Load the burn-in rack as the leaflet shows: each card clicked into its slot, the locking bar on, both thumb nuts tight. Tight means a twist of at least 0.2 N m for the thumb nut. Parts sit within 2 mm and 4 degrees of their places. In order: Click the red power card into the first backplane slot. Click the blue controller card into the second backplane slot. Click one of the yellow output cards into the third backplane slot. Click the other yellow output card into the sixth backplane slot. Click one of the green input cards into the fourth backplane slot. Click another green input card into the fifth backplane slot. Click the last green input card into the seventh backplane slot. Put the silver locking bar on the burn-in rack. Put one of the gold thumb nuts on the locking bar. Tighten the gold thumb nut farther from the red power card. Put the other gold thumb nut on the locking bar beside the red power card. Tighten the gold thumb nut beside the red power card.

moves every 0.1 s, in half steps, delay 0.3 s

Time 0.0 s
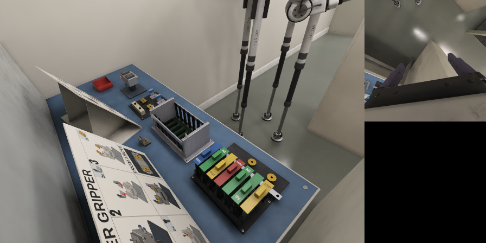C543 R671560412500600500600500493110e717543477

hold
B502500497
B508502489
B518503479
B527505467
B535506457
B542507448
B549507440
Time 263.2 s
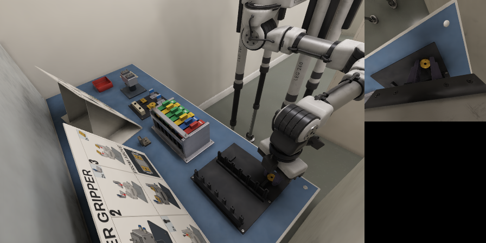C543 R552631318500600500539500408024e625572371

R500448500
R498440502
R493428505500496500500e496462498
R485424510500492500500
R466430517500492500500
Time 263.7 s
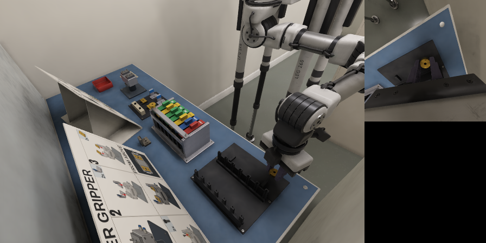C543 R552622318500600499539499408024e625568371

R450442521500492500500e470466483
R437456526500492500500
R433466529502492500500
R430470531502492500500e456476477
R430472531500492500500
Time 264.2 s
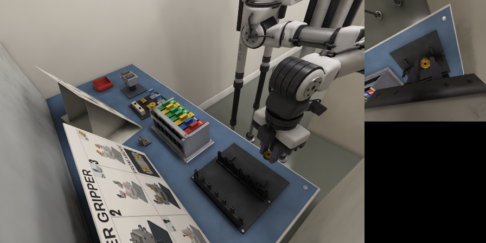C543 R544605322500600499545499411024e621559369

R430474533500492500500
R430476533500492500500
R430482533500492500500e450482481
R428486533500492502500
R426490532500492502500
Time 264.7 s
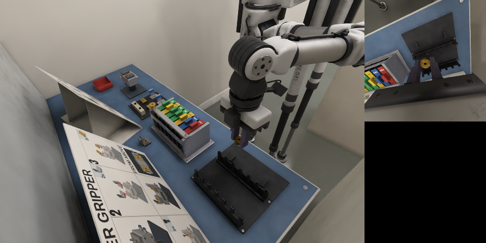C543 R525597330500600499552499414024e610553363

R426494532500490500500e441486484
R426498532500490500500
R428500535500492500500
R432502531e443494490
R441506526500496502500
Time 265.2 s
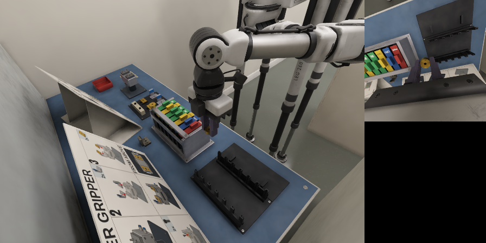C543 R506594338500600499559499419024e595549358

R456518519
R472528513
R487526507
R496516502
R500508500
